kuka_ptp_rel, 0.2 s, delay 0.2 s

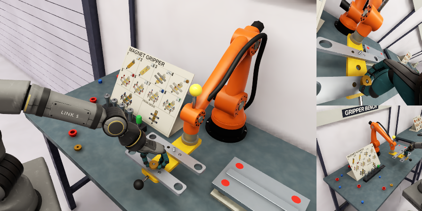R joints 36 1 16 117 -12 25 17, 469 -150 170, 0 0 -100, 88 -47 0, 22, tips 13 20 104, 18 55 106, 3 54 105. Torso joints 553. Base. Camera 204 -597 782, 42 68 -60, 86 -52 1

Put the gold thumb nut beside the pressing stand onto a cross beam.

PTP_REL {A1 -2.14, A2 1.14, A3 0.26, A4 -1.38, A5 -6.59, A6 5.44, A7 13.66}
GRIP(7.0)
